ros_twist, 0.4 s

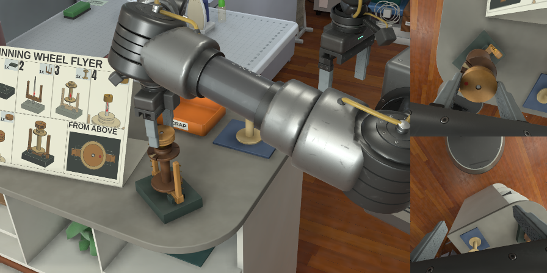R 315 -38 329, 0 0 -100, 0 100 0, 110. L 617 172 189, 0 0 -100, 33 -94 0, 55. Camera -179 813 898, 59 -57 -58, -72 -70 -4

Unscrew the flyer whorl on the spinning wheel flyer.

right_twist: {linear: {x: 0.000, y: 0.000, z: 0.000}, angular: {x: 0.00, y: 0.00, z: 0.00}}
right_gripper: {position: 0.110}
left_twist: {linear: {x: 0.000, y: -0.001, z: 0.001}, angular: {x: -0.01, y: 0.00, z: 0.01}}
left_gripper: {position: 0.070}
